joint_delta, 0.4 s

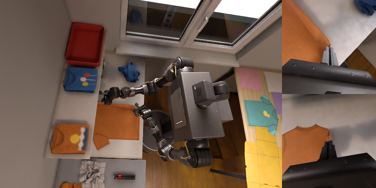R joints 13 0 -10 91 6 -76 2, 589 -204 102, 48 2 -88, 4 -100 0, 4. L joints 7 1 -65 95 -7 -64 14, 307 -145 56, 27 -47 -84, -87 -49 0, 3. Torso joints 855. Base. Camera 489 202 1434, -16 -32 -93, -99 8 14

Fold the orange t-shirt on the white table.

R524497409485541500528502 L488533518538484517502497 B500500500
